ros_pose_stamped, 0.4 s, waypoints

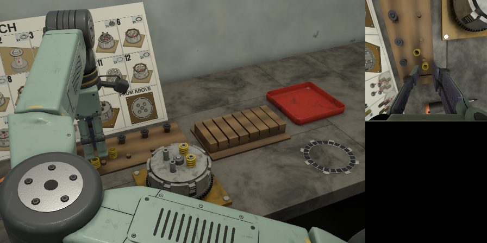R 784 145 67, -1 0 -100, -97 26 1, 30. Base. Camera 167 286 538, 71 -41 -57, -51 -86 -3
pose: {position: {x: 0.7843, y: 0.1447, z: 0.0673}, orientation: {x: 0.610, y: -0.792, z: -0.006, w: 0.004}}
gripper: {position: 0.0297}
base: {forward: 0.0000, left: 0.0000, turn_left: 0.000}

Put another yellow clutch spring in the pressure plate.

pose: {position: {x: 0.7886, y: 0.1487, z: 0.0547}, orientation: {x: 0.607, y: -0.795, z: -0.002, w: 0.001}}
base: {forward: -0.0001, left: 0.0000, turn_left: 0.000}
